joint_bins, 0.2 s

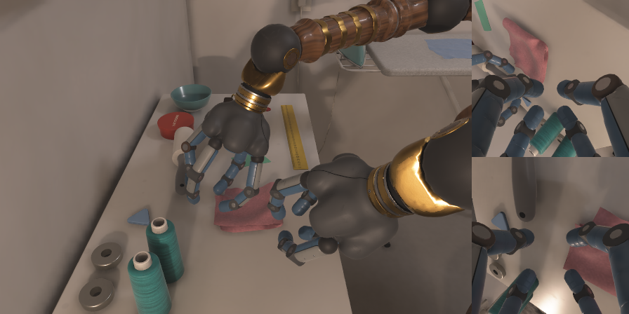R joints 14 77 -80 55 67 -62 -108, 985 -8 53, 43 23 -87, -80 55 -25, 63, tips 0 -41 179, 41 0 179, 0 41 179, -41 0 179. L joints -48 75 89 100 -33 -96 -67, 835 112 94, 48 -46 -74, -77 17 -61, 32, tips 0 26 179, 26 0 179, 0 -26 179, -26 0 179. Torso joints 286. Camera 888 519 504, 7 -81 -58, -100 -6 -3

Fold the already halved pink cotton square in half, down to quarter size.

129 125 128 128 127 132 126 83 128 128 128 128 128 128 128 128 128 128 128 128 128 128 128 128 128 128 128 41 128 128 128 128 128 128 128 128 128 128 128 128 128
